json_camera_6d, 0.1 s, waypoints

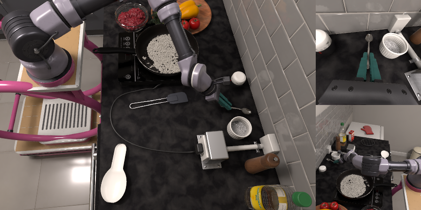R 307 4 885, 71 48 52, -24 86 -46, 7. Camera 1731, 3 -41 -91
{"arm": {"position": [0.307, 0.004, 0.885], "rotation": [0.660, -0.200, -0.724, -0.242, 0.856, -0.457], "gripper": 0.007}}

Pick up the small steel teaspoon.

{"arm": {"position": [0.304, -0.010, 0.820], "rotation": [0.819, -0.253, -0.515, -0.151, 0.771, -0.619], "gripper": 0.000}}
